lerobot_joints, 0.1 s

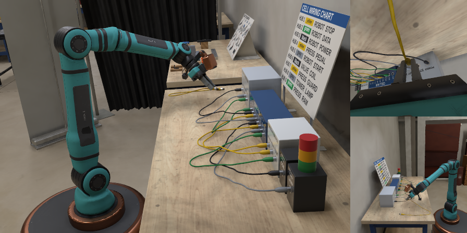R joints -45 -1 111 -47 59 87, 605 344 78, 65 -24 -72, 35 94 0, 13. Base. Camera 674 -1350 608, -14 92 -37, 99 12 -8
{"j1.pos": -44.8, "j2.pos": -1.5, "j3.pos": 111.4, "j4.pos": -47.4, "j5.pos": 58.6, "j6.pos": 87.2, "grip.pos": 12, "forward.pos": 0.0, "left.pos": 0.0, "turn_left.pos": 0.0}

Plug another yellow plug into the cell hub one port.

{"j1.pos": -41.8, "j2.pos": -4.3, "j3.pos": 113.4, "j4.pos": -46.9, "j5.pos": 58.7, "j6.pos": 85.7, "grip.pos": 0, "forward.pos": 0.1, "left.pos": 0.1, "turn_left.pos": 0.0}
